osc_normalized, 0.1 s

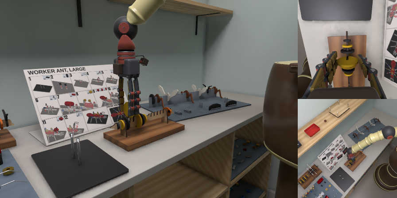R 307 638 128, 0 0 -100, 94 35 0, 58. Base. Camera -431 849 338, 90 -36 -23, -37 -93 0

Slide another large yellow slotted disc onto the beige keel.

[0.002, 0.000, -0.008, 0.000, 0.000, 0.000, 0.19, 0.000, 0.000, 0.000]
